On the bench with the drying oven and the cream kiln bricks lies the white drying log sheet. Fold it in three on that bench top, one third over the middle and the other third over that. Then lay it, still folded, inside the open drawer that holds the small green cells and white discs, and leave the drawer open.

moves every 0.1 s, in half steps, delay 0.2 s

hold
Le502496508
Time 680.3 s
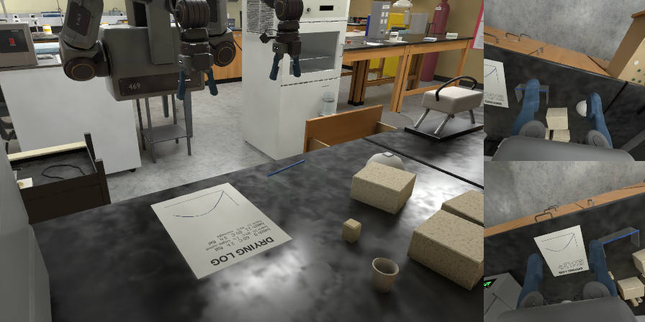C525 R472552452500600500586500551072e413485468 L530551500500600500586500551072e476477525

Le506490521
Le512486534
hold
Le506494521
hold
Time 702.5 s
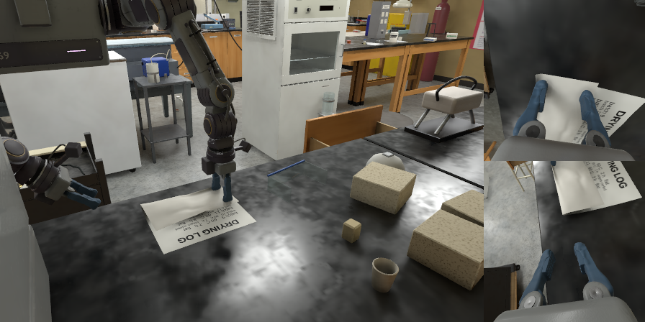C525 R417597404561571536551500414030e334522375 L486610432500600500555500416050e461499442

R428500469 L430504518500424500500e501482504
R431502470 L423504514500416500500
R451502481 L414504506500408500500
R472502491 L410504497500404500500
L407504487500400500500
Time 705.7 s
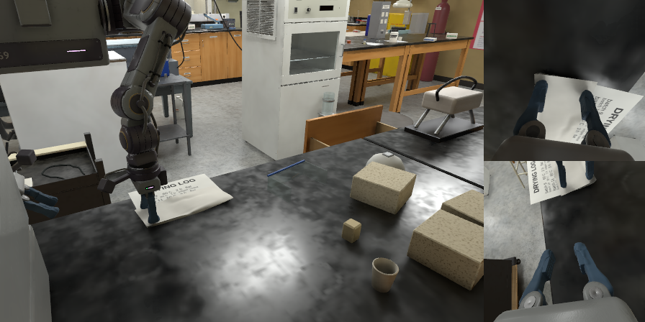C525 R400598397561571536551500414030e320519374 L447607408500600500453500588050e460502440

L517474529500602500500
L517474529500600500500
L519476530502602499500
L520480532502606499500
L520484534502610501500
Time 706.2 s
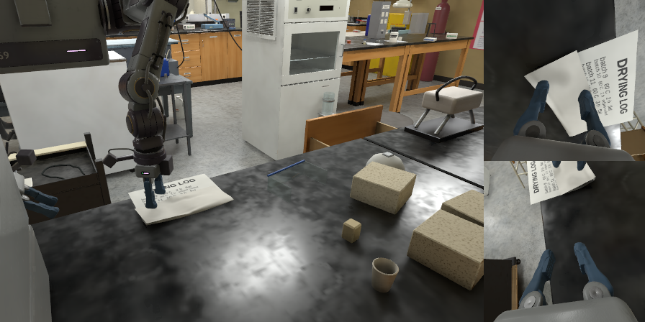C525 R400598397561571536551500414030e320519374 L451601414501600500523500597046e459492442

L518488534502610501500
L518492534501610502500e495478506
L518494534500606500500e495480506
L518494532500604500500e495482504
Re496504501 L518494532502602499500
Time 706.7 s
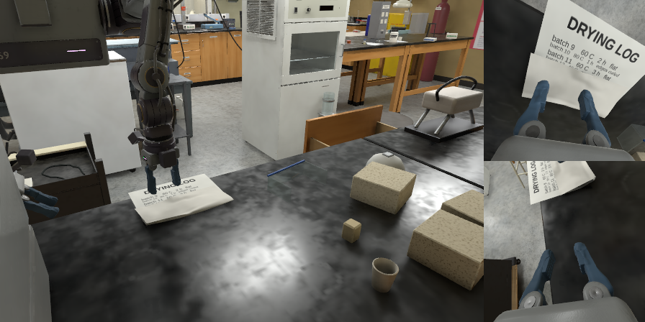C525 R400598397561571536551500414030e320519374 L454598420500600500582500558046e458486443

L516494533502602499500
L514496535499606498500
R522502504 L507498538496610495500
R564508511 L497502540493612490500
R601512519 L489504543490610486500
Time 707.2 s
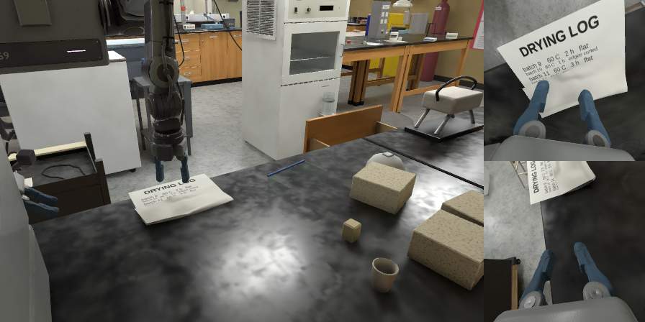C525 R400598397561571536551500414030e320520374 L458596428501600500597499477046e455482443

R621512523 L486504544489606482500
R630512525 L479510550484584480500
R634512526 L467520559477552478500
R636514525 L466528562468522476500
R634514526 L468532555462506478500
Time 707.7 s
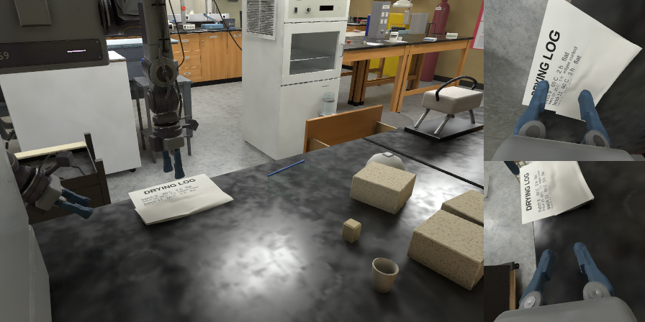C525 R422600401561571537551501414030e343525377 L455598438509599487555485418046e451483440

R611520522 L478532540460500476500
R573530516 L486532525458500477500e516616489
R536538510 L489532514458500477500e537622514
R512536505 L492532507457500475500
R502528501 L495524506465500479500
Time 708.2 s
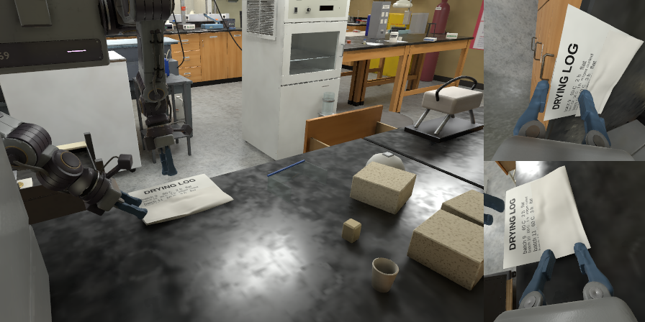C525 R444604405560571537551501414030e361530388 L450604447523590464546457422046e452499436

L499514504477500486500
hold
hold
hold
hold
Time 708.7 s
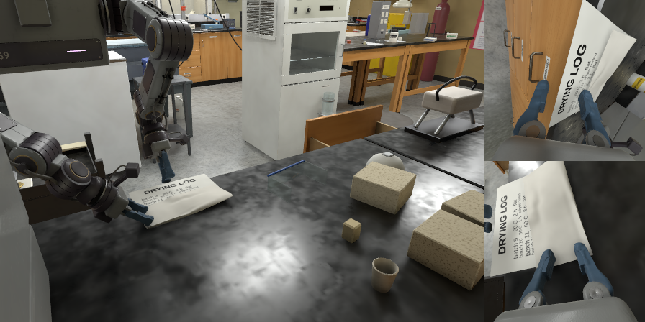C525 R446608406561570536551500414030e363533391 L449608448533577446539436433046e460518441

L509502487498500501500
L514502477
L516502475499500502500
L511498482501500502460
L508496491500500500460
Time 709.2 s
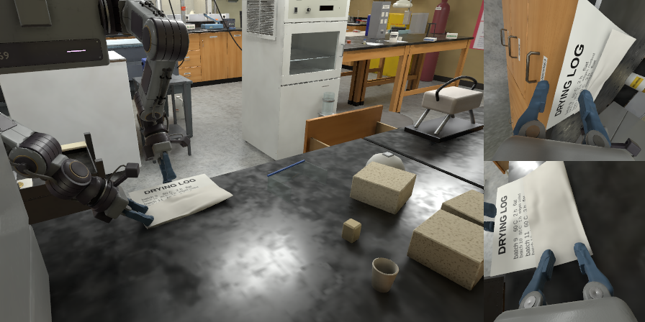C525 R446608406561570536551500414030e363533391 L451609446533576444539435434046e458517440

L505492494500500500460
L501492498500500500460
L501492498
L501492498
hold
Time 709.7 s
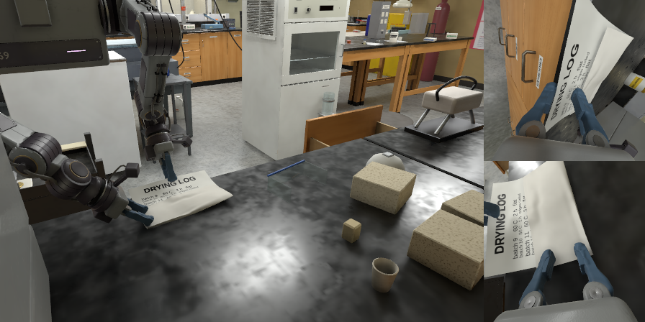C525 R446608406561570536551500414030e363533391 L452608444532577444539436434018e455514438

L499494498
L500494500
L502492499
L501490496501500502500
L505480488512500507500
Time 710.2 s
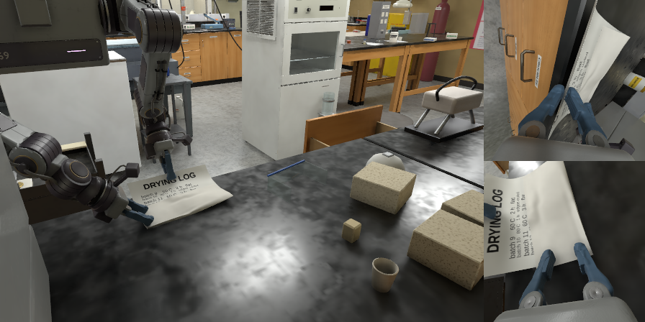C525 R446608406561570536551500414030e363533391 L452606444532577444539436434001e455512437

L513466480525500514500e394410456
L519456474532498518500e392388465
L520454469535498519500e438382493
L520456467535500521500e489388520
L519462463538502522500e519396536
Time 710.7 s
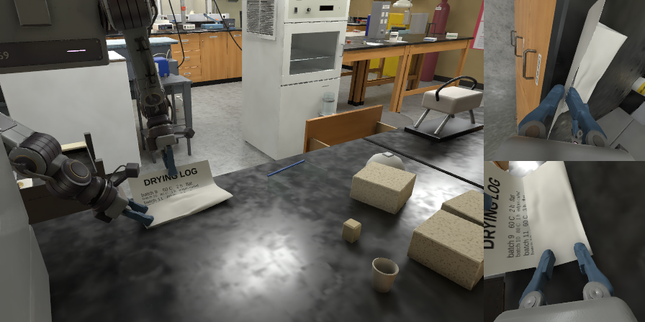C525 R446608406561570536551500414030e363533391 L454600440527585455544448427001e442501432

L520468461538502524500e528412540
L521472458538500524500e523434535
L523480458538500524500
L525488455538500522500
L526498453538500522500
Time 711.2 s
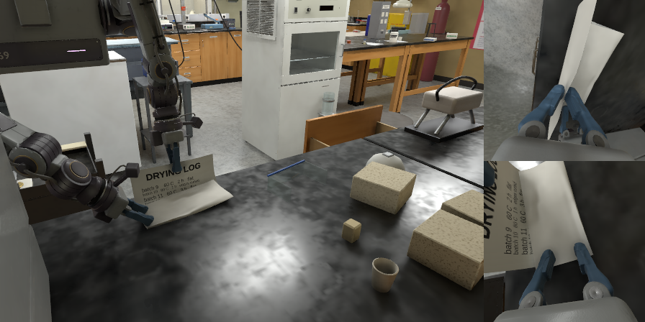C525 R446608406561570536551500414030e363533391 L459593432510598483550480416001e444479438

L528506452538500522500
L528516452538500522500
L526524453538500522500
L523534458536500523500
L522542462535500521500
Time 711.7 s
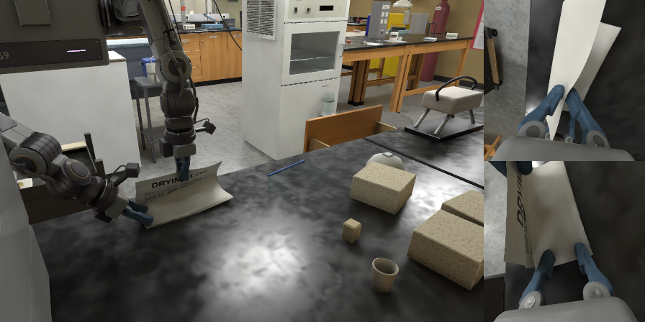C525 R446608406561570536551500414030e363533391 L465595422494599510551512415001e448486437

L521554465535500521500
L518562468535500519500
L512558478525500514500
L507546490
L503530497503500503500
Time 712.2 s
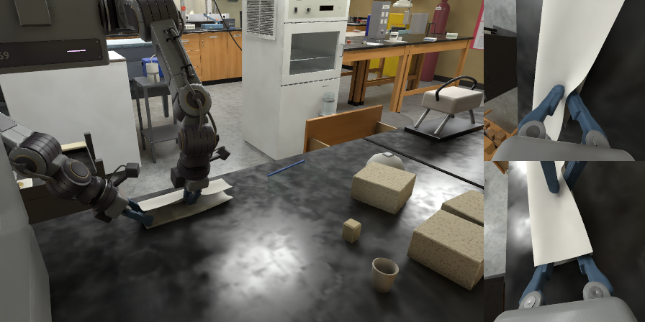C525 R446608406561570536551500414030e363533391 L469606414479591535547541421001e455512437

hold
L501506498
hold
hold
hold
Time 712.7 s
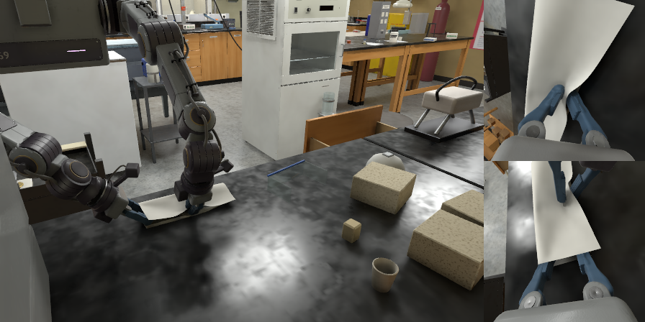C525 R446608406561570536551500414030e363533391 L470609414478590537546543422001e455519439

R498498499
R491488496499500502520
R473482487
R457474479
R460456485
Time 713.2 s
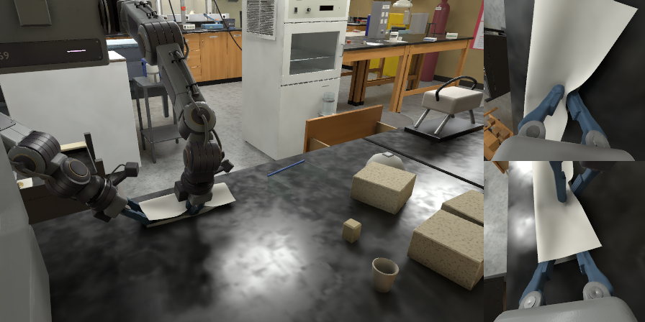C525 R445607405561571535550500414031e362532389 L470609414478590536546543422001e455519439

R482442501
R523454522
R554480536
R559522537
R543550527
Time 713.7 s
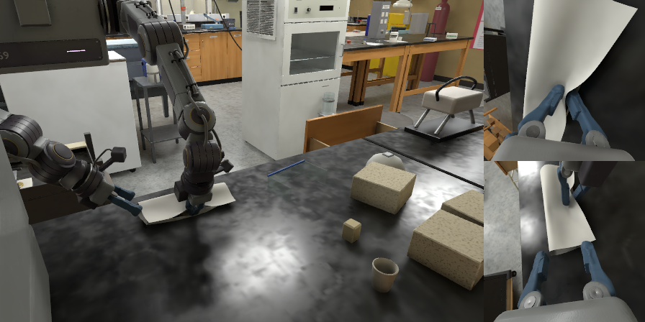C525 R442599405561571535551500414050e357526383 L470609413478591536546542422001e455519439

R523560514
R510554505
R502536501 L498496501
L498492501499500498540
L498488501497502497540
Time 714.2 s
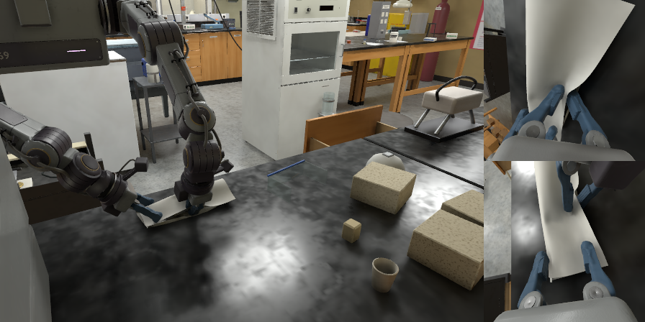C525 R449608409561571536551500414050e366533394 L470609414478591536546542422001e455518439

L501486498492502494540
L505486494488500493540
L507486488483500490540
L510484483478500488536
L512480478473500485500
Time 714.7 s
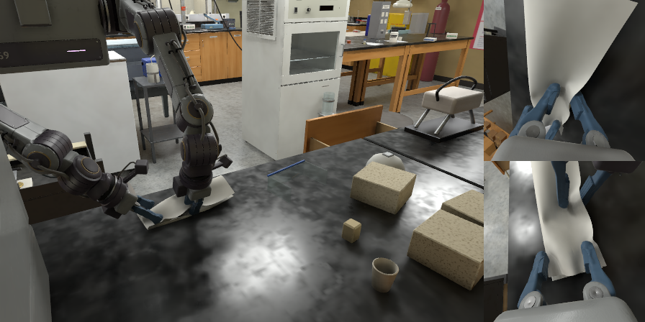C525 R449609409561571536551500414050e366533394 L470607413482593532547537420018e455513437

L513468482472500483500
L512456490470500482500
L504444507472500483500
L495442526475500484500
L481456549480500487500
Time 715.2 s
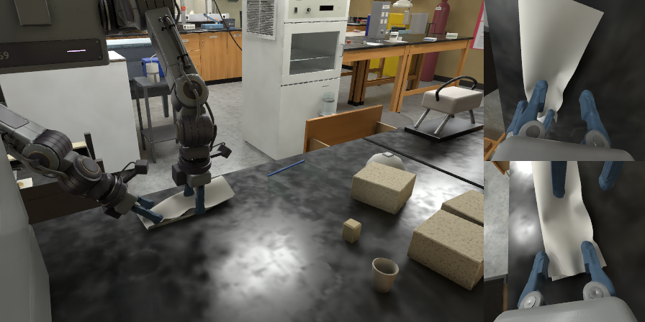C525 R449609409561571536551500414050e366534394 L473601409493599512550514415050e452500436

L471480565485500492500
L471514558
L481542541498500499500
L489564520
L494572508
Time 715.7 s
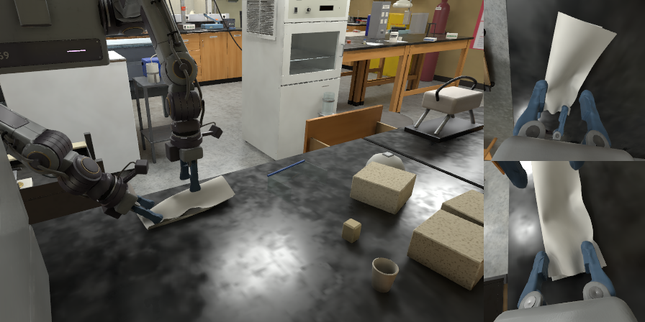C525 R449609409561571536551500414050e366533394 L468597420500600499551499414050e448486437

L499566502
L501554502
L503534503
L508518506
L523506514
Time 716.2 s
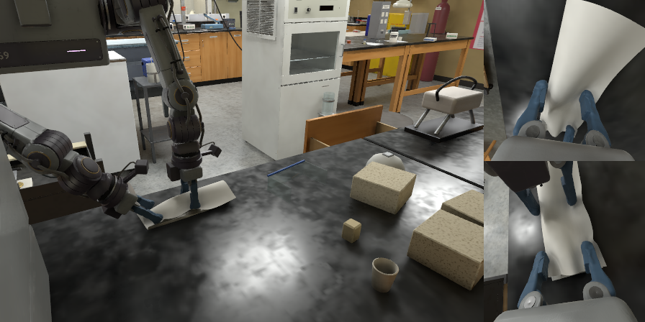C525 R449609409561571536551500414050e366533394 L468609421500600500551500414050e450496435

L541504528
L559504539
L564504542
L562504542
L560504541
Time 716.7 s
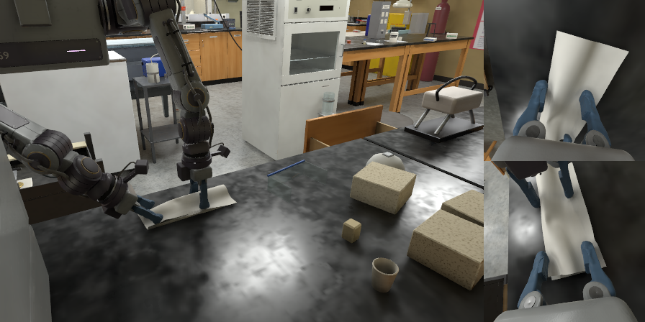C525 R450609409561571536551500414050e366534394 L476610426500600499550499413050e455498438

L550504536
R498506501 L539500528
R496492499 L524484518
R498478499501500502490 L508464512502498499495
R506460492500500500490 L473444508498498499500
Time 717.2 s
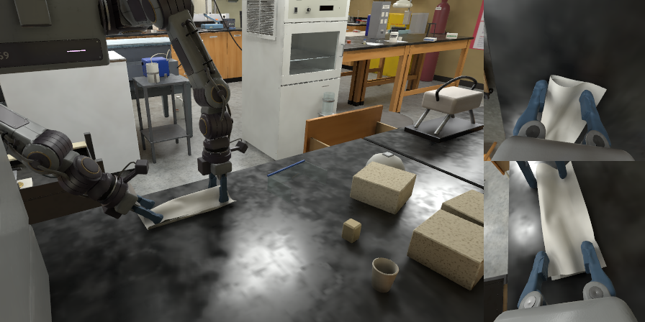C525 R450608409561571536551500414050e366534394 L485610432500600499550499413050e460499441

R518454482500500500490 L441436511494500495500e466422497
R524464474500500500475 L416448520490500495500e457428494
R524482474 L404466528488500493500e454442492
R517494480 L394484537488500493500
L393494541487500491500
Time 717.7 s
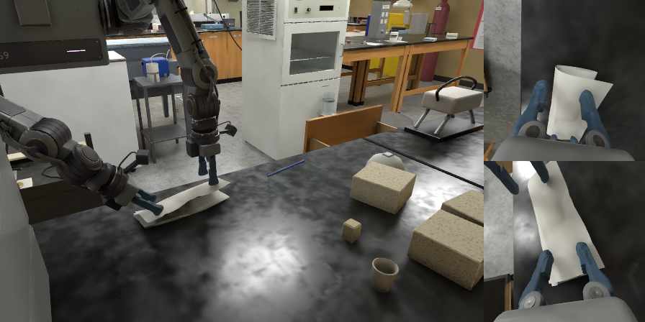C525 R453601406561571536551500414028e368529393 L474598435504600494551493414045e454485440

L422498531490502495500
L457498517
hold
hold
hold
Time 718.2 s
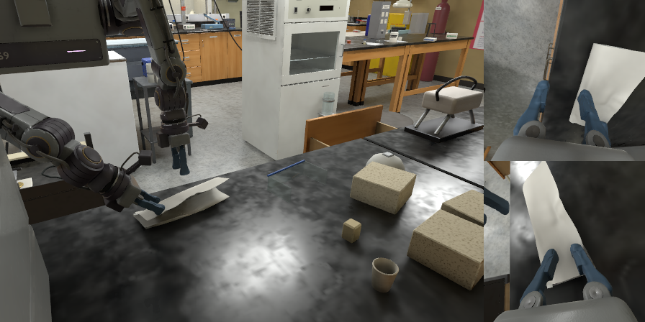C525 R454601405561571536550500414020e369529394 L460597440508599487550485415045e447483438

R500500500 L501502502
R500498500500500500530 L502500499500498500505
R498488499498496499500 L505492480503496503500
R491476498497492497500 L510480455508492506500
R477476507494488495500 L515478431508490506500
R459486516493484496500 L520480419507488504500
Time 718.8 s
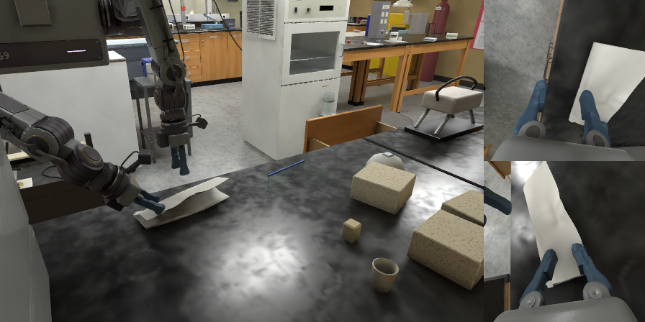C525 R453600405561571536551499414027e369529393 L460597439507599488551486415050e447483438

R459508522494486495500 L522494425506488505500
R471526515497488497500 L521508438505488503500
R489542505 L519526457
R499548496 L513540473502494501500
R502548493 L508552483
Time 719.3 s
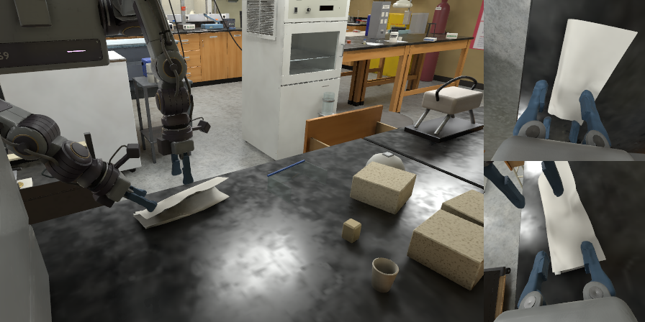C525 R447601407559571539559494420050e364527389 L464596423504600494559493419050e446483437

R502542493 L505558490
R503530495 L504558493
R501516498 L504552493
L505538496
L506522500
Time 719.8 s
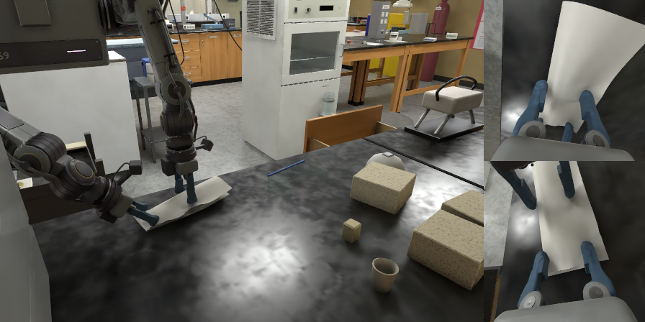C525 R448608406559570540560495420050e366533393 L466607421504600495560494420050e448494435

L515508510
L529506523
L543506533
L550504537
L549504538
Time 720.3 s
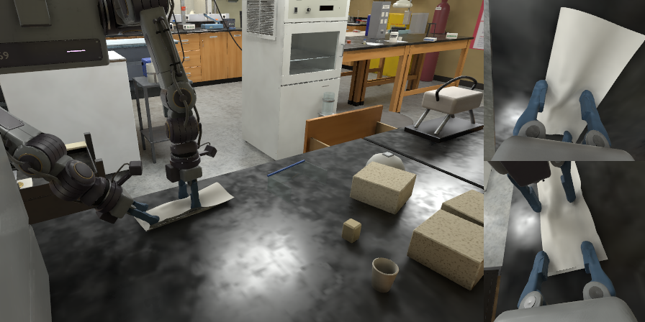C525 R448608406559570540560495420050e366533393 L468609422503600495560494420050e450496436

L554504543
L549504540
L550504542
L541504532
L533502526
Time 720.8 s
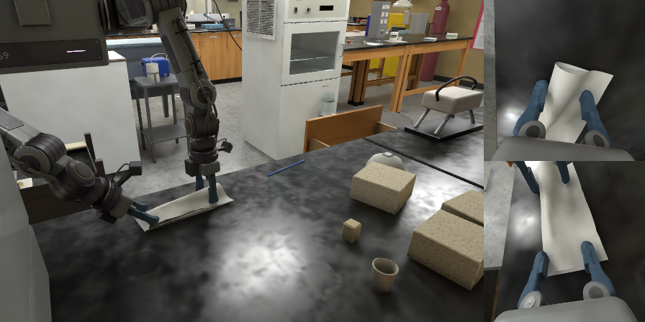C525 R447608406559570540560495420050e366533393 L479609430503600495561494421050e458497440

L528488523
L514470513499502498496
R501496502499500502500 L501442504
R501478502501500502490 L491424505499502498500
R501456502503500503490 L456432513497510497500
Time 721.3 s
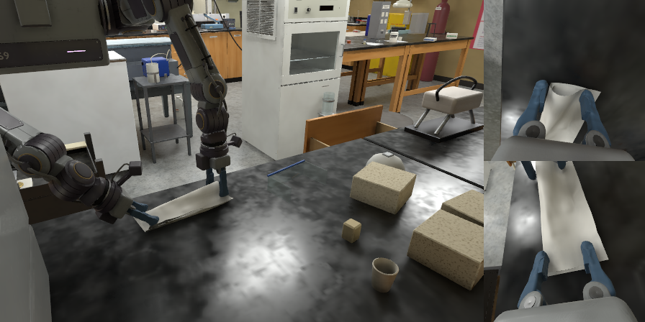C525 R447608406559570540560496420049e366533393 L483605434503600495560494420046e459494442

R502438499506500505490 L413452523494520495500
R510444493506500505474 L379482535493520496500
R524462489 L372504539493514496500
R524482489 L403512532495506497500
R517492493 L445508520498502499500
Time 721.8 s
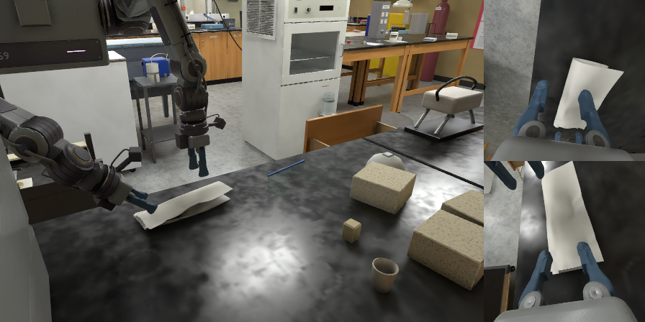C525 R448599405557571542560499420037e365527390 L469596438506599490552489415046e452483440

hold
hold
hold
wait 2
R510506520500506500530 L521492477503498503504
R519510536500510500500 L542484457508496506500
